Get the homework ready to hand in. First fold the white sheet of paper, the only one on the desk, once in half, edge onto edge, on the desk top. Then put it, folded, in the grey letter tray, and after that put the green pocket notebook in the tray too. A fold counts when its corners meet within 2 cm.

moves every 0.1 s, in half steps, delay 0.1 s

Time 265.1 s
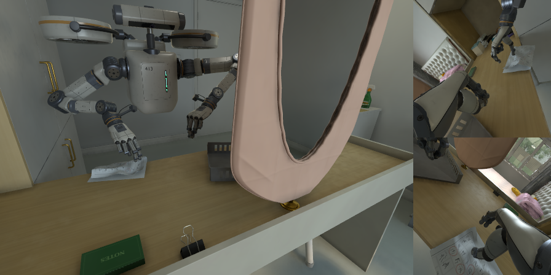C521 R427590427517599497568486428062t515508624i524585626m506586626r490541566l478540559e340546469 L486575449482595476556530577000t514460623i523453625m506451624r490458560l479460554e544501523

R436488491488512492500e471466584 Lt500497499
R432494491486514496500e480468588
R429498491485516497500e490474592
R431498492487516498500e501484592
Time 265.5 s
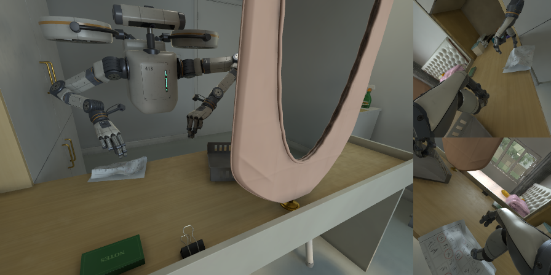C521 R414587425522597487562476425064t515507624i524586625m506586626r490541566l479539560e333537485 L486575449482595476556530577000t514460623i523453625m506451624r490458560l479460554e544501523

R441498495489512498500e508490575
R471500497494506498500e507496536
Re503500509
hold
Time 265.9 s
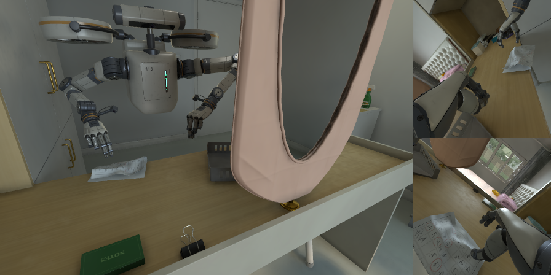C521 R404586424522595479556470423064t515507624i524586625m506586626r490541566l479539560e333534499 L486575449482595476556530577000t514460623i523453625m506451624r490458560l479460554e544501523

hold
R512506503504494505500t500506500i500495500m500495500e500510486
R524510507506484509500e499516468
R538514508509476511500i500495500m500495500e502524451 Li501498500
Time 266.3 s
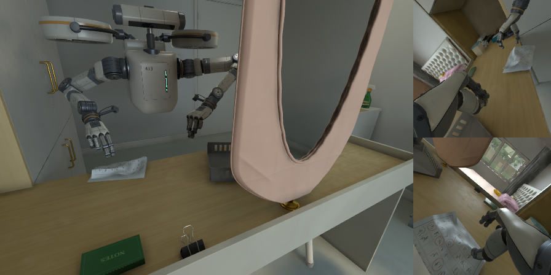C521 R405587424521596480557472423062t515508624i524585625m506585626r490541566l479539560e333535498 L486575449482595476556530577000t514460623i523453625m506451624r490458560l479460554e544501523

R547520512513470513500t500505500i500498500m500498499l500500499e501522429
R549520513512468515500t500499500m500499500l500501500e499508411
R551520514511468517500t500499500
R548522515508468517500t500499500
